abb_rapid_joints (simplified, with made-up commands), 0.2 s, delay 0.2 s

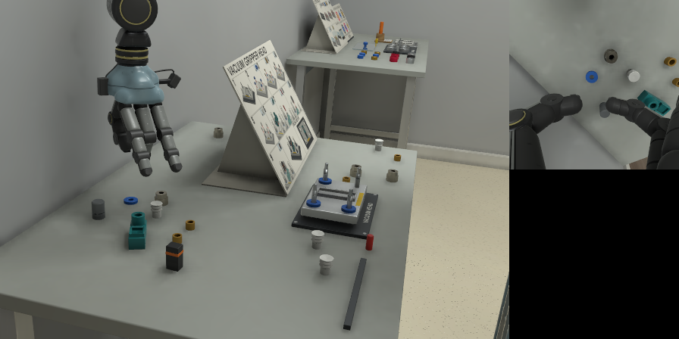R joints -15 77 10 86 -29 18 -105, 691 261 106, 1 2 -100, -87 50 0, 30, tips 0 -28 158, 30 122 159, 0 26 160, -30 125 157. Torso joints 910. Base. Camera 50 1141 488, 37 -86 -35, -91 -41 5
MoveAbsJ [-14.8,76.7,9.9,86.1,-28.8,18.4,-105.4], v10, fine, tool0;
g_MoveTo 30.2;
Set_thumb [0.0,-27.7,157.9];
Set_index [30.3,122.3,159.2];
Set_middle [0.0,25.7,160.3];
Set_ring [-30.3,124.8,156.7];
Set_torso [909.6];
Set_base [0.0,0.0,0.0];

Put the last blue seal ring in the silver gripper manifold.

MoveAbsJ [-13.9,82.2,11.5,80.5,-33.0,20.3,-112.0], v150, fine, tool0;
g_MoveTo 34.9;
Set_thumb [0.0,-30.6,158.1];
Set_index [30.3,125.4,156.1];
Set_middle [0.0,28.0,160.3];
Set_ring [-30.3,125.5,156.1];
Set_base [0.1,0.0,0.0];
